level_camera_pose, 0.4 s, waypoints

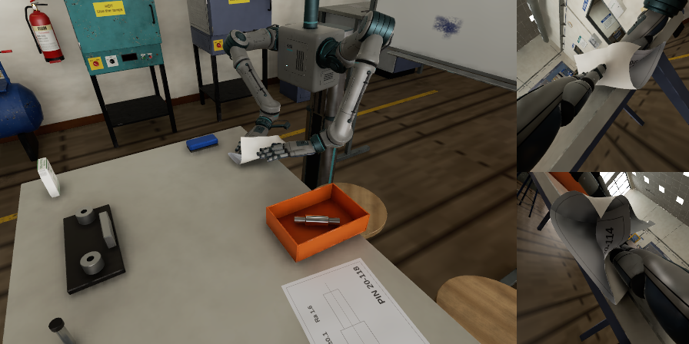R -24 662 989, -22 91 -35, -32 -40 -86, 25, tips 49 105 74, 28 140 92, 4 149 97, -18 142 92, -39 120 81. L 76 629 898, -41 91 -3, 91 41 0, 29, tips 62 -101 73, 27 -141 91, 4 -150 97, -18 -142 92, -39 -120 81. Camera 1492, -1 59 81, 100 2 0
R494666497478591465468460414025t500500500i500500500m500500500r500500500l500500500 L519657475459591497591541500029t500500500i500500500m500500500r500500500l500500500

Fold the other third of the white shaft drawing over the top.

R494667497478592468467462413024t501498502i500497504m499499501r500499500l501499501 L516658473460591497591540497030t498500501m500501501r501500501l500501501
